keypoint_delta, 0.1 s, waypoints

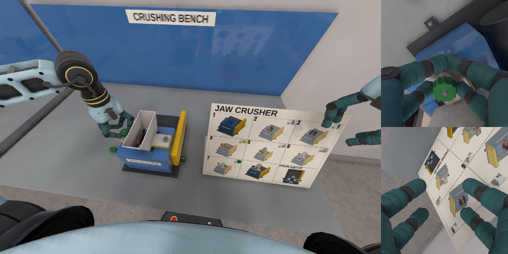R 355 234 173, 1 100 0, -42 0 91, 36, tips 19 -26 131, 19 26 131, -19 26 131, -19 -26 131. L -251 369 271, 0 100 0, 65 0 76, 0, tips 19 7 126, 19 -2 124, -19 -18 130, -19 19 130. Camera 548, 0 80 61, 100 0 0

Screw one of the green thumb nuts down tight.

R500500500502500495498500503t500500501i500500500m500500500r500501500 L501500501503500499499500502t500482488i500525481m500544467r500455468
